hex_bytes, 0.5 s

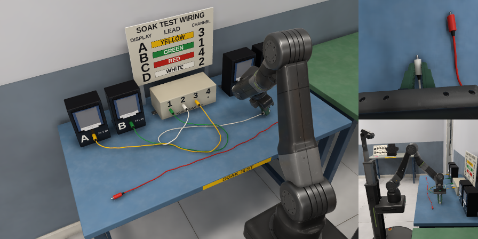R 337 866 1051, 37 91 18, 44 0 -90, 12. Base. Camera 881, -3 65 76, 100 5 0

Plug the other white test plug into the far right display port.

88B8076D1800800800FFF800800800
